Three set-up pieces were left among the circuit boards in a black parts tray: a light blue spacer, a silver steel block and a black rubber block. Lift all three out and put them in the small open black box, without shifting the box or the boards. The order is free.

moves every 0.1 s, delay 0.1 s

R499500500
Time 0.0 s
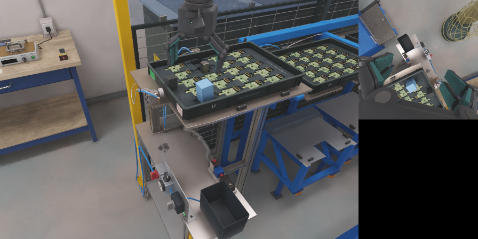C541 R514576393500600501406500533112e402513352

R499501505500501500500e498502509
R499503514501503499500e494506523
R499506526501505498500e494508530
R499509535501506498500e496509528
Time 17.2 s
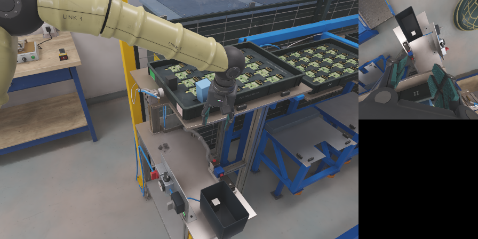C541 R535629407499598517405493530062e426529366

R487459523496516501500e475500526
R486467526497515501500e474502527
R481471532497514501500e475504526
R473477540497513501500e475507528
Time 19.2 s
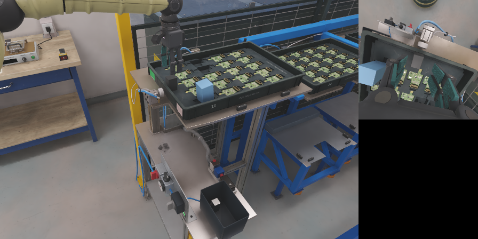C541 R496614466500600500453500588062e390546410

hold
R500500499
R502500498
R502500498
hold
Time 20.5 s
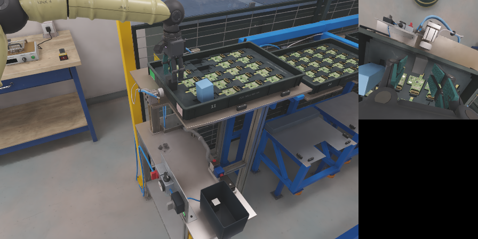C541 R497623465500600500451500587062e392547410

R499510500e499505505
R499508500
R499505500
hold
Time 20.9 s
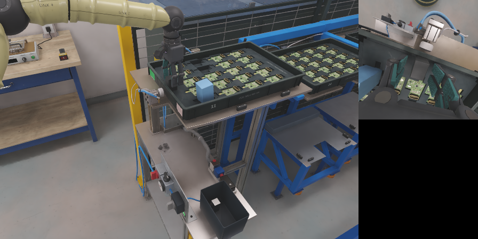C541 R497628465500600500451500587062e391549412

hold
R500499500500500500460
R500499500500500500460
R500499499500500500460
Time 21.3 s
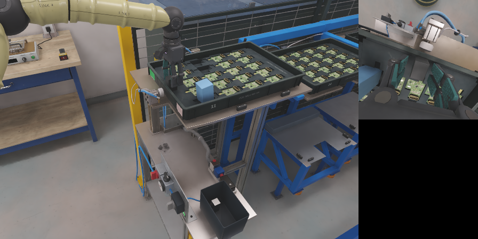C541 R497628465500600500451500587050e391549412

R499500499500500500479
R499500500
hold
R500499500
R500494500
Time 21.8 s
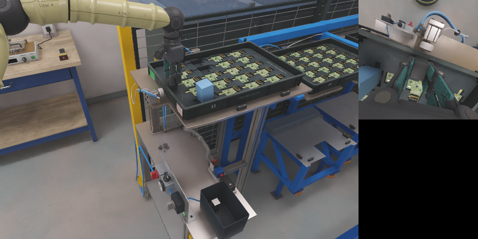C541 R497628465500600500451500587029e391549412

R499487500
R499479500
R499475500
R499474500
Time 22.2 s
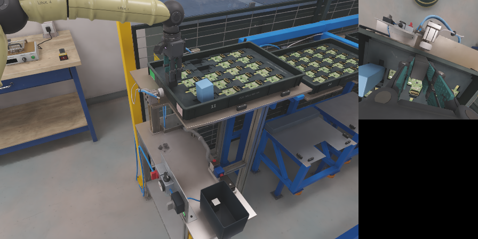C541 R497622465500600500451500587030e391548411

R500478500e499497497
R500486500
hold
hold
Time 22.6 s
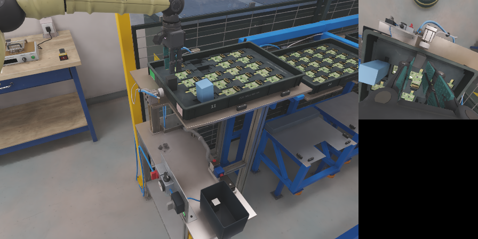C541 R497614465500600500451500587030e391546409

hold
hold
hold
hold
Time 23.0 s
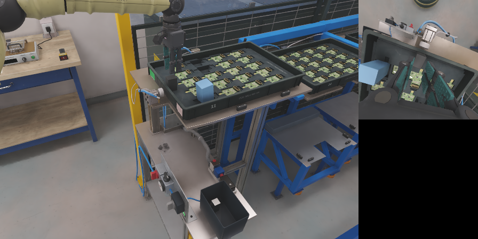C541 R497614465500600500451500587022e391546409

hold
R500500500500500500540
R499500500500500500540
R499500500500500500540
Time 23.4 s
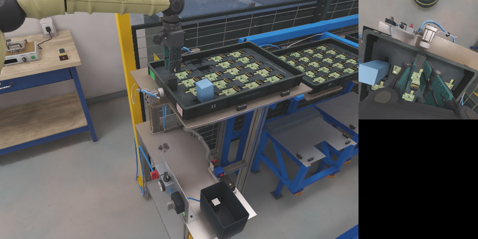C541 R497614465500600500451500587029e391546409

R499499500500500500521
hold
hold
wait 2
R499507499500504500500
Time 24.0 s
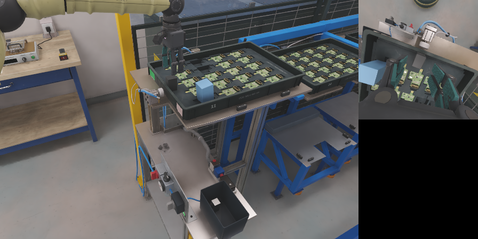C541 R497614465500600500451500587062e391546409

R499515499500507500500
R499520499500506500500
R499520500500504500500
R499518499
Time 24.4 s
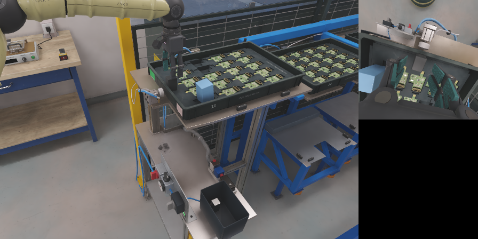C541 R497619465500600500458500591062e391547411

R499514499
R500511500
R500508500
R500504500
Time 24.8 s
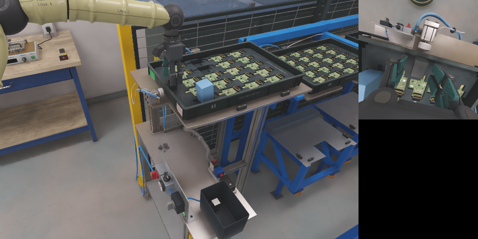C541 R497626465500600500459500591062e391549412

R499501499
R499500499500500500460
R499499500500500500460
R500499501500500500460
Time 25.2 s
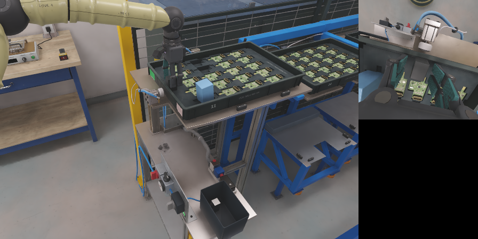C541 R497628464500600500459500591062e391549412

R500500500500500500468e497503503
Re497503503
R499500500
R499499500
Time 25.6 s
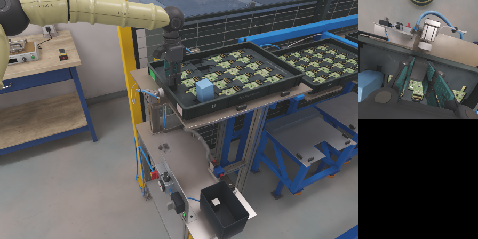C541 R497627465500600500459500591029e391550413

R499494500
R499487500
R499479500
R499475500
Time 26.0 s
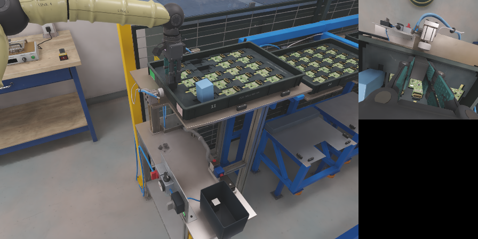C541 R497624465500600500459500591029e391549412

R500475500
R500478500
R500486500
hold
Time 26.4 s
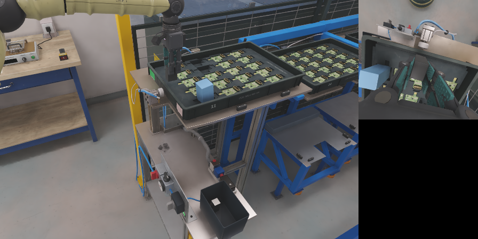C541 R497614465500600500459500591029e391546410

hold
hold
hold
R504496492500498500500
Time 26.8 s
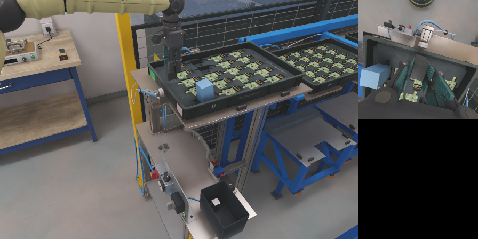C541 R497614465500600500459500591029e391546409

R509493484500495500500
R514490475500492500500e507491489
R518488470500489500500e510489487
R521486466500487500500e514486481
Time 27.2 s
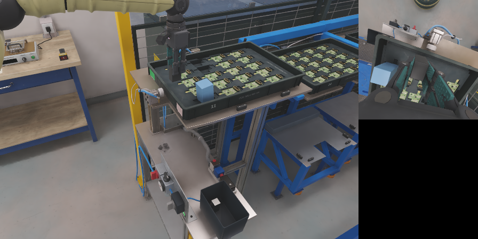C541 R502611457500600500451500587029e393543406

R525485460500485500500
R527487456500484500500
R528489454499484500500
R527492454499485499500e520488474
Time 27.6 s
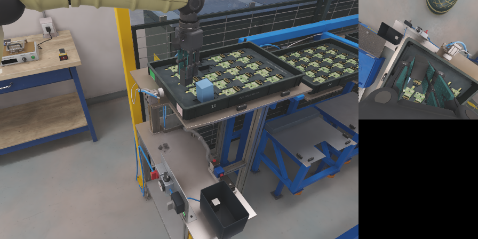C541 R513605439500600501433499574029e401537396

R527495455500485499500e520490475
R527501455500484500500
R527507455499484500500
R526517456499484500500
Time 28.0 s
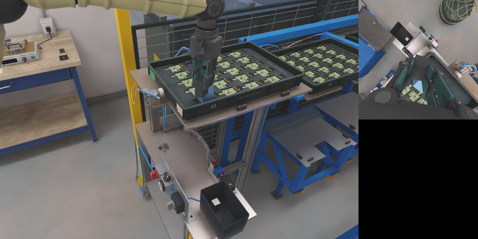C541 R525605420500600500417500556029e411532384

R524523460500484500500
R520527466500483500500e523500480
R518530470500482499500
R516536473499482499500
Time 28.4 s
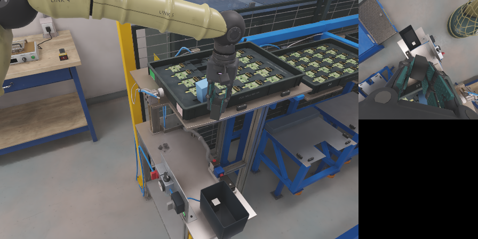C541 R535615403499600500406499533029e422530373

R514541475499482500500
R513545477500483500500
R512546479500483500500e524509485
R510547481500484500500e524511488
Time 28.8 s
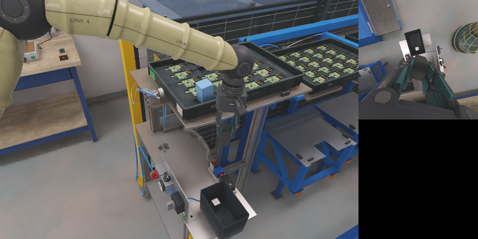C541 R542634393499600500400499507029e433533365

R509548482500484499500e526513487
R509549482500484499500e527514486
R510549483500485500500e528516486
R510549483500485500500e528518485
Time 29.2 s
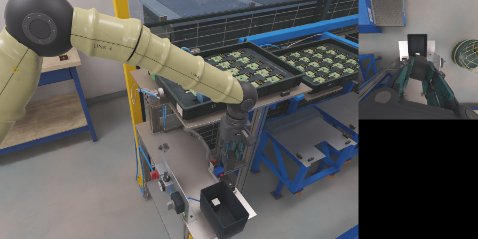C541 R547656385500600500401500483029e444538359

R509550483500484500500e528520485
R508548485501485499500e527521486
R507547486501487499500e526522488
R504544491500492500500
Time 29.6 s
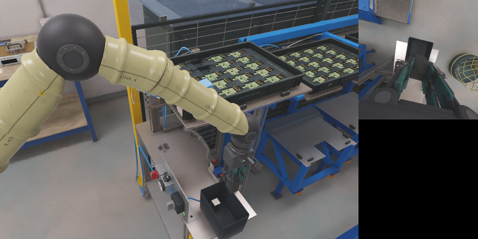C541 R551678378500600500408500461029e457547353

R501539495
R500532499500500499500
R498525500
R498515500
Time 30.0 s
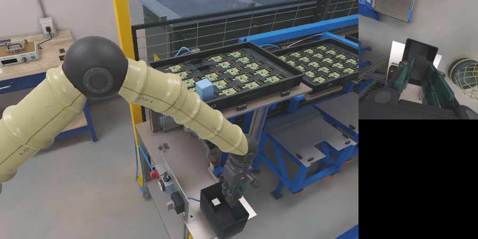C541 R552694377500600500410500457029e465556352

R498509500
R498503501
R497500500
hold
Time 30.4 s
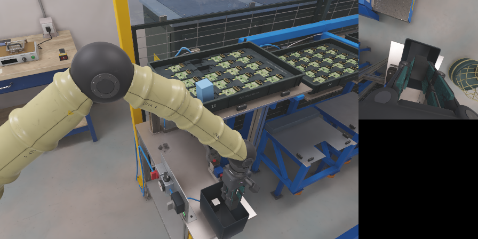C541 R552699376500600500410500457029e466559353

R498498500
hold
hold
R499500500
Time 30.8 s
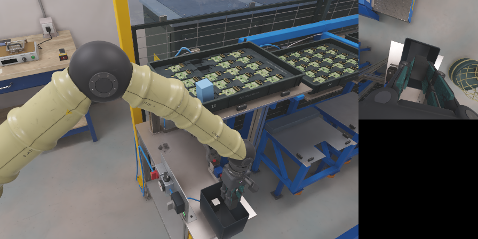C541 R552698376500600500410500457029e466559353

hold
R501501500
R501501500
hold
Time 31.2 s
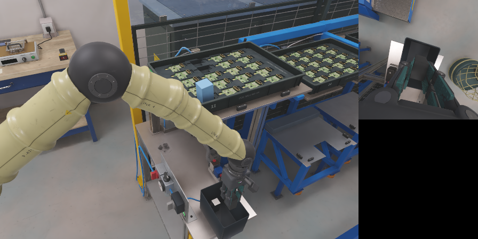C541 R552699377500600500410500457029e467559353

hold
R498503500
R499511499
R500521497
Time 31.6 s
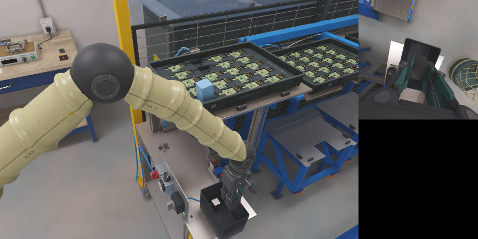C541 R552700376500600500410500457029e467560353

R502528496
R503535493e515524501
R504539492e515526501
R504541492e516528499
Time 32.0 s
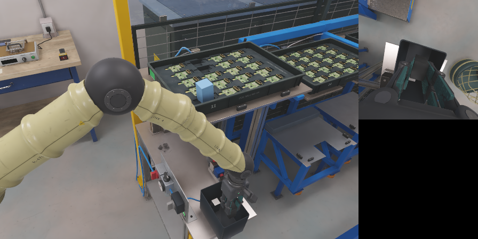C541 R553714374500600500410500457029e472568353

R502538493e515527498
R500533494e513524499
R499528496
R498521499
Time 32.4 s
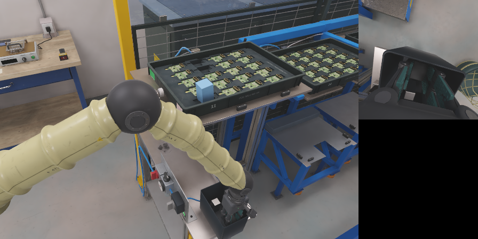C541 R555731372500600500410500457029e478579353

R497515499
R497509501
R496506501
hold
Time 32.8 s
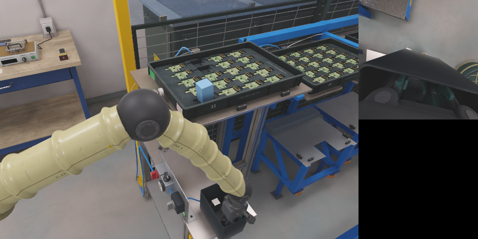C541 R556738371500600500410500457029e480584354

hold
R496502501
hold
R498502500500500501515
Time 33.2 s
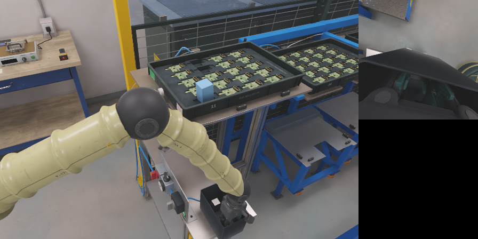C541 R555738371501600500410501457029e480583354

R500502500500500501509
hold
R501502499500500500500
R501501499
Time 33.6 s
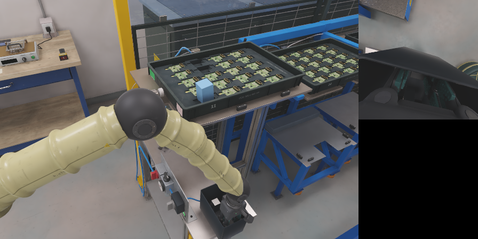C541 R554738372500600500410500457038e481585354

R501496499
R500489500
R500481501
R499474502
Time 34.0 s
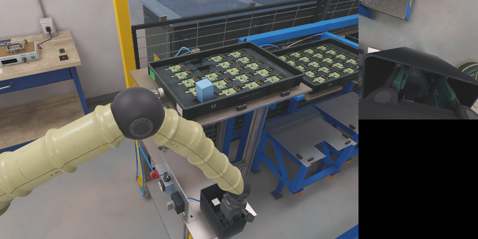C541 R554735372500600500410500457038e481584353

R498467504
R497462506
R495458507e485475503
R495455508500502500500e483474504
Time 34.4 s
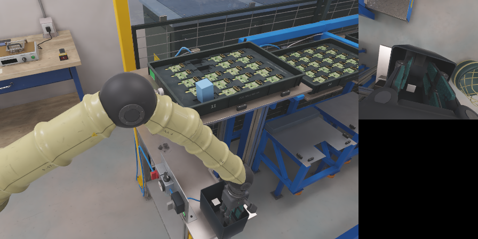C541 R554720373500600500410500457038e476574352

R494452510500507500500
R493450511501512500500
R493447513501515499500
R493447513502516499500
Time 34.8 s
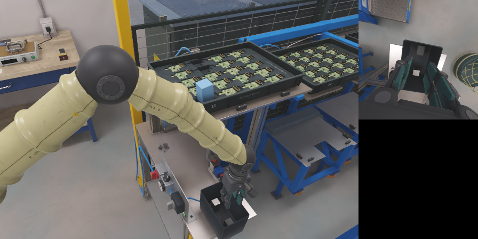C541 R553700377501600502405501469038e467560354

R494447513502516500500e480480508
R495448512501516500540e481483509
R496449513501516500540e481484508
R497451512502515500540e481485507
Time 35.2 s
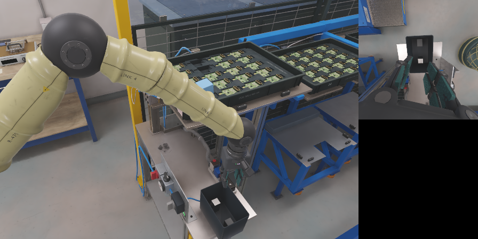C541 R550676382503600504400503493042e455548358

R499451510502515500532e479484508
R500451509502516500500e477483509
R497451512502516500500
R494448515502516500500
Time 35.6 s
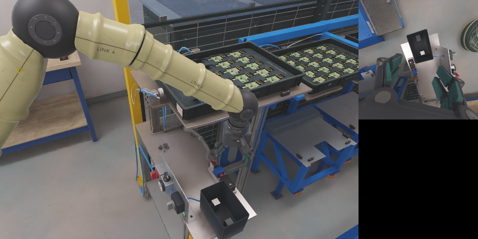C541 R549655387504600506401503517082e445540361

R491448518501516500500
R490450521501517500500
R490455525502517499500e475494520
R490461529502518499500
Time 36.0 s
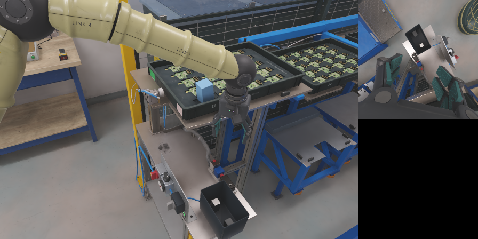C541 R545633395506600507409502541082e434534366

R489467532502518500500
R486469537502518500500
R484473540502517500500
R482477544502517499500
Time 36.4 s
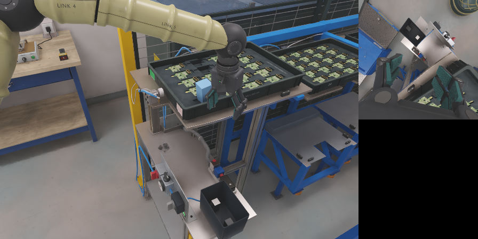C541 R540619409509599508423501564082e423533376

R482483546502517499500e477508531
R482488546502516500500e479511531
R483492545502515500500
R485495540502513499500
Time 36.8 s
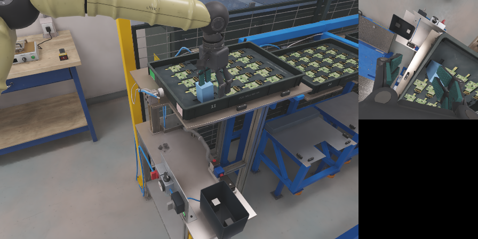C541 R533612429511599508442500581082e413536389

R487497533502510499500
R489497527502508500500
R492498519501506500500
R495498513501504500500
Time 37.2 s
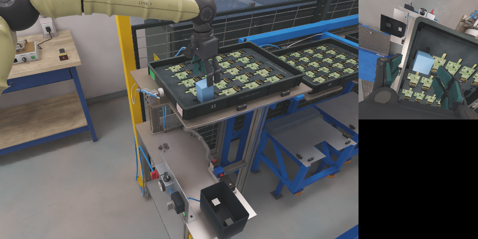C541 R527611443513599509455498589082e408541397

hold
R498499501
R499500500500500500500
hold
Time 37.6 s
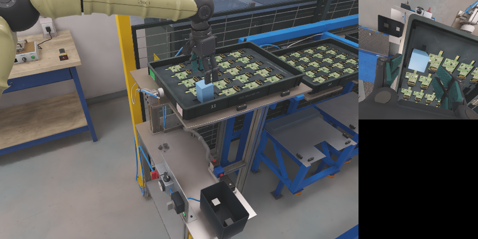C541 R527610445513599509457498590082e407541399

R499501500
R499508500499500500500
R500516500e500507508
R501520501
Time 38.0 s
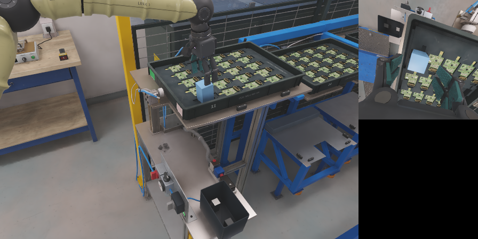C541 R526613445513599508457499590082e407542400

R501519502
R500514500
R499510499
hold
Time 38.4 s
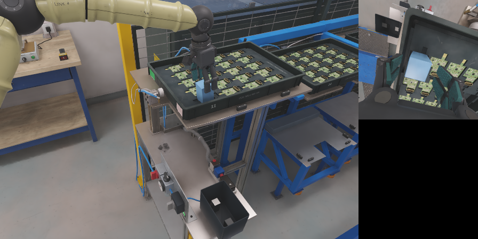C541 R527620446513599508457499590082e407545402

R499501500
hold
R500499500500500500460
R500499500500500500460
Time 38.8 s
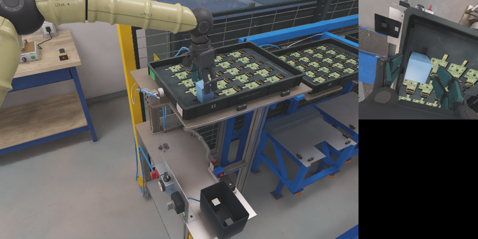C541 R527621446513599508457499590082e407545402

R499500500500500500460
R499500500500500500473
hold
hold
R499496500
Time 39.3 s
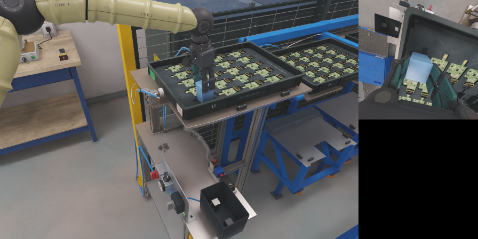C541 R527621446513599508457499590049e408545402

R499490500
R499482500
R499476500
R499473500
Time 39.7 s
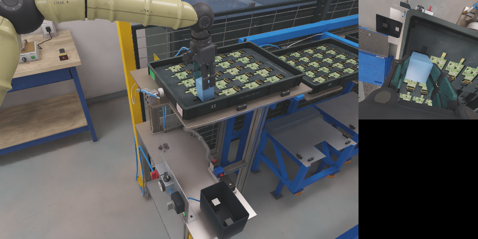C541 R527617446513599508457499590049e407544401

R499474500e498497497
R499480500
hold
hold
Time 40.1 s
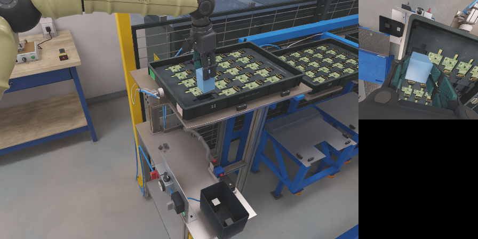C541 R527607446513599508457499590049e407542400

hold
hold
R502496491
R506495481499500500500
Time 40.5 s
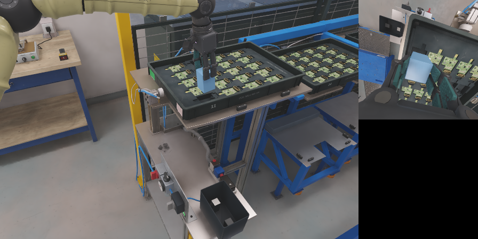C541 R527608446513599508457499590049e407542400

R509493471499500501500
R512492465
R514491459500500502500
R515491454499500502500e513492482
